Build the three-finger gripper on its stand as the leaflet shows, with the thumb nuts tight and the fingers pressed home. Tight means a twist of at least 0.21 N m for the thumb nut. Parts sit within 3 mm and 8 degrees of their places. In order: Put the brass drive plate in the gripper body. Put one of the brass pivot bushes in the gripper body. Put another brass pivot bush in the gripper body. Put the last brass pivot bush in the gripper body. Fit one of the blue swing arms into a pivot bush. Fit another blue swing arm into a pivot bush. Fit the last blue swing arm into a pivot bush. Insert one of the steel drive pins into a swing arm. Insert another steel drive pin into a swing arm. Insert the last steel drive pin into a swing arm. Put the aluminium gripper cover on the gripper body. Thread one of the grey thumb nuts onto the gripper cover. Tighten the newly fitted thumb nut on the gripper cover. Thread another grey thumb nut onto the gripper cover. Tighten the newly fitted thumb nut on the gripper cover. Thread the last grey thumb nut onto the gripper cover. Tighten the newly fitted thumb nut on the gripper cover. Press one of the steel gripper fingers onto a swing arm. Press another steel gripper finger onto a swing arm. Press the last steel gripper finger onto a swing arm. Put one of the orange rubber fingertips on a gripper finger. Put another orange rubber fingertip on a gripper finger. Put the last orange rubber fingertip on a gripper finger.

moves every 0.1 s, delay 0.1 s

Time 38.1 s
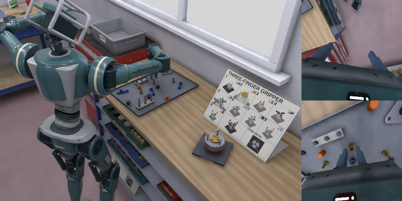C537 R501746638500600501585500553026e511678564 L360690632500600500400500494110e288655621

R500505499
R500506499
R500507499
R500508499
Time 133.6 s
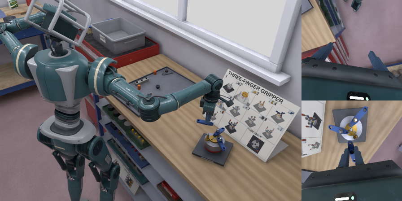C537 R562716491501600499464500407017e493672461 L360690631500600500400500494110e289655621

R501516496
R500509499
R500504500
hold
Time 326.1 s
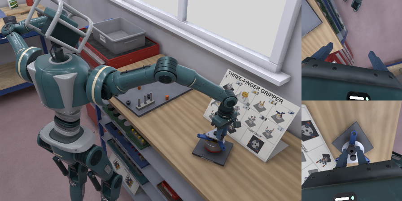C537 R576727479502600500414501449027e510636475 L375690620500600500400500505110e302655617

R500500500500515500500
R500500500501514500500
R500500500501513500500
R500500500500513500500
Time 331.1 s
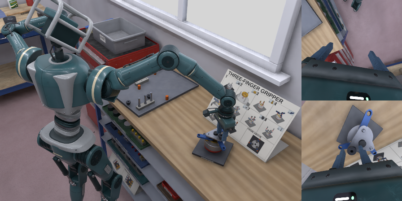C537 R576727479500600500472500596041e514633493 L375690620500600500400500505110e302655617

R499500500500470500500
R500500500500470500500
R500500501500470500500
R500500500499471500500
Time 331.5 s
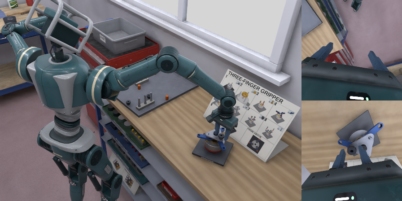C537 R576727479501600500432501573041e513632488 L375690620500600500400500505110e302655617

R500500500499471500500
R500500500500470500500
R500500500500470500500
R500500500500470500500
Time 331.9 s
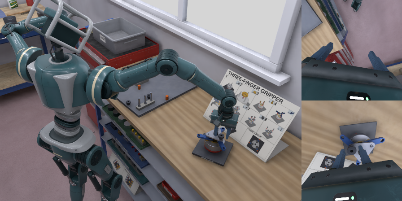C537 R576727479501600500406501535041e512633483 L375690620500600500400500505110e302655617

R500500500500470500500
R500500500500470500500
R500500500499471499500
R500500500499471499500
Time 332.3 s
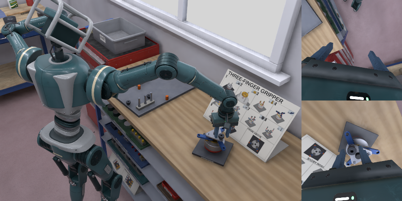C537 R576727479501600501401501489041e511634479 L375690620500600500400500505110e302655617

R500500500500470500500
R500500500500470500500
R499500500500470500500
R500500500499470500500
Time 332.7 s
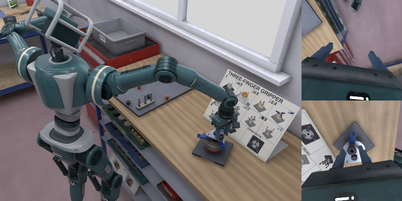C537 R576727479502600501416502446041e510636475 L375690620500600500400500505110e302655617

R500500500499470500500
R500500500500470500500
R500500500500470500500
R500500499500470500500
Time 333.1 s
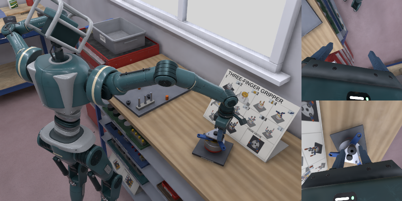C537 R576727479501600501450501414041e510638471 L375690620500600500400500505110e302655617

R500500500500477500500
R500501500500490500500
hold
hold
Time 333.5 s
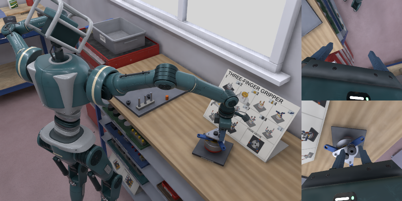C537 R576727479501600501480501402041e509640469 L375690620500600500400500505110e302655617

hold
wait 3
R500499500500500500496
hold
R500500500500500500496
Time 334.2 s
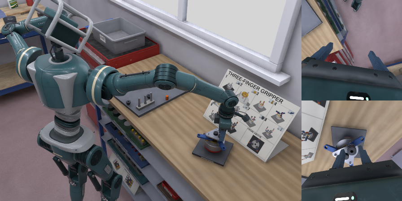C537 R576727479501600501480501402039e509639469 L375690620500600500400500505110e302655617

hold
R500500500500500500496
hold
R500500500500500500496
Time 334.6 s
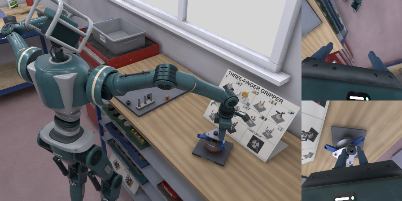C537 R576727479501600501480501402031e509639469 L375690620500600500400500505110e302655617

hold
R500500500500500500496
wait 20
R500500500500509500500
R500500500500524500500
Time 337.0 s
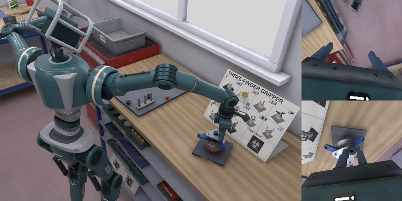C537 R576727479501600501480501402027e509639469 L375690620500600500400500505110e302655617

R500500500500535500500
R500500501500539500500
R500500501501539500500
R500500500501539500500
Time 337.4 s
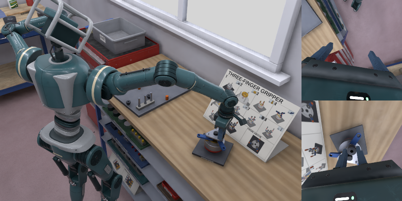C537 R576727479501600500438501422028e510637472 L375690620500600500400500505110e302655617

R500500500501533500500
R500500500500523500500
R500500500500515500500
R500500500500513500500
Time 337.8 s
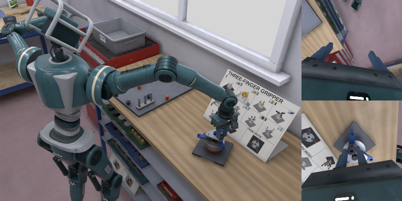C537 R576727479502600500408501460027e510635476 L375690620500600500400500505110e302655617

R500500500500513500500
R500500500500513500500
R500500500500513500500
R500500500500513500500
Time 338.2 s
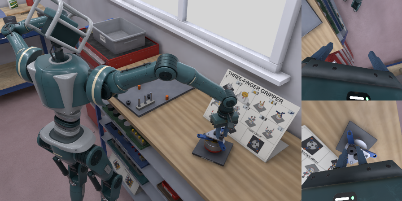C537 R576727479501600500402501479028e511634478 L375690620500600500400500505110e302655617

R500500500500513500500
R500500500500519500500
R500500500501529500500
R500500500501536500500
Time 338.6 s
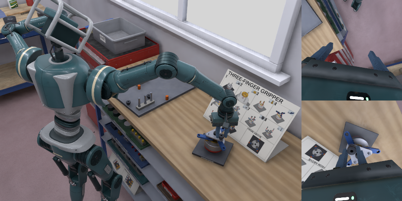C537 R576727479501600500400501503027e511634480 L375690620500600500400500505110e302655617

R500500500500539500500
R500500500500539500500
R500500500501539500500
R500500501501539500500
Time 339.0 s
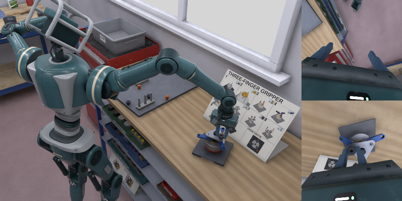C537 R576727479501600500417501556028e512632486 L375690620500600500400500505110e302655617

R500500500500539500500
R500500500500539500500
R500500500500539500500
R501500501500539500500
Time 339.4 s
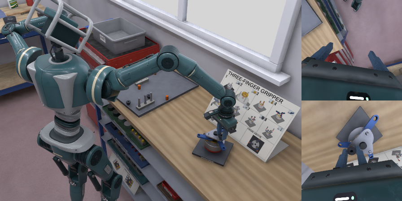C537 R576727479501600500464500593028e513632493 L375690620500600500400500505110e302655617

R500500501500539500500
R500500501501530500500
R500500501501514500500
R500500501500503500500
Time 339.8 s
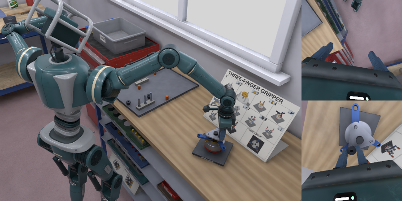C537 R576727479500600500517500598028e515633498 L375690620500600500400500505110e302655617

hold
hold
R500500500500500500515
hold
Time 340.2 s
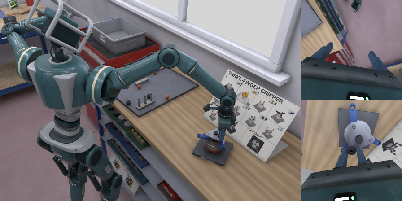C537 R576727479501600500520500598027e515633499 L375690620500600500400500505110e302655617

hold
R500500500
hold
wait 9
R500500500500493500500
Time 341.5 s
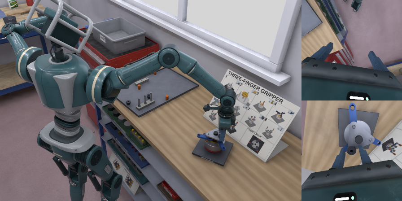C537 R576727479501600500520500598042e515633499 L375690620500600500400500505110e302655617

R500500500500481500500
R500500500500473500500
R500500500500470500500
R500500500499470500500
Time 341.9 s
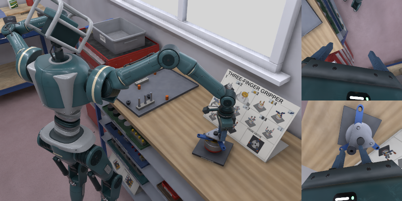C537 R576727479500600500496500600042e514633496 L375690620500600500400500505110e302655617

R500500500499470499500
R500500500500470500500
R500500500500470500500
R500500500500470500500
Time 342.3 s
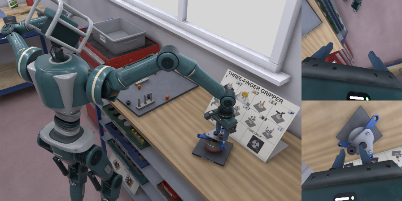C537 R576727479501600500451501587042e513632491 L375690620500600500400500505110e302655617

R500500500500470500500
R500500500500470500500
R500500500499470500500
R500500500499471499500
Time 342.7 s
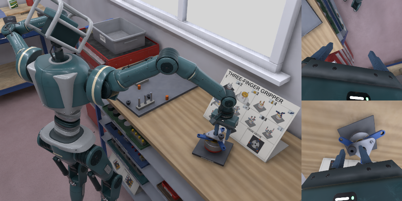C537 R576727479501600500417501555042e512633486 L375690620500600500400500505110e302655617

R500500500500471500500
R500500500500470500500
R500500500500470500500
R499500500500470500500
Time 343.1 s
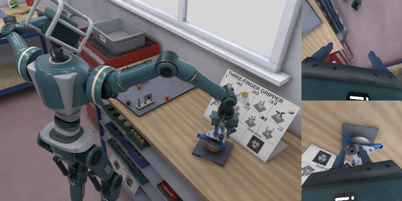C537 R576727478502600500401501512042e511634481 L375690620500600500400500505110e302655617

R500500500500470500500
R500500500499470500500
R500500500499470499500
R499501500500471500500
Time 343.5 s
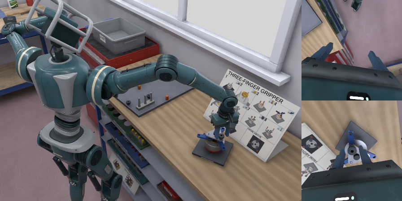C537 R576727479501600500406501466042e511635477 L375690620500600500400500505110e302655617

R499501500500471500500
R500500500500470500500
R500500500500470500500
R500500500500470500500
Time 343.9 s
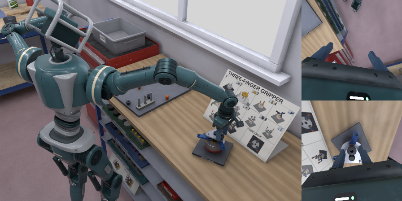C537 R576727479501600501431501428042e510637473 L375690620500600500400500505110e302655617

R500500500500470500500
R500500500500470499500
R500500501500477499500
R500500500499490500500
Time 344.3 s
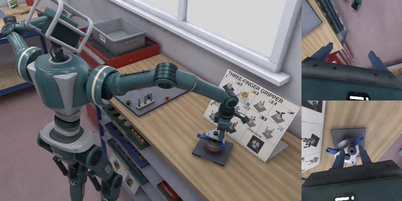C537 R576727479501600501471502404042e509639470 L375690620500600500400500505110e302655617

R500500500
R500500500500500500500
hold
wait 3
R500500500500500500496
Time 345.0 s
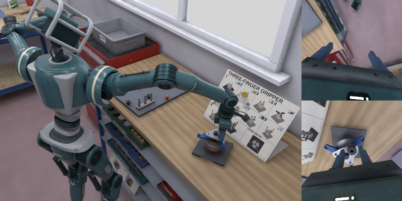C537 R576727479501600501480501402042e509639469 L375690620500600500400500505110e302655617

hold
R500500500500500500496
hold
R500500500500500500496
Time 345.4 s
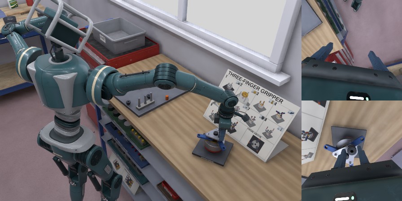C537 R576727479501600501480501402034e509639469 L375690620500600500400500505110e302655617

hold
R500500500500500500496
hold
R501500501500500500496
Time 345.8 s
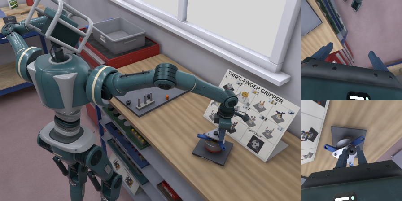C537 R576727479501600501480501402027e509639469 L375690620500600500400500505110e302655617

hold
hold
R500500500
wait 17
R500500500500509500500
R500500501501525500500
R500500501501536500500
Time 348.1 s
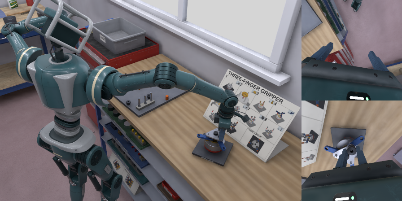C537 R576727479502600501469501405028e509639470 L375690620500600500400500505110e302655617

R500500501500539500500
R501500501500539500500
R501500501501539500500
R501500501501533500500
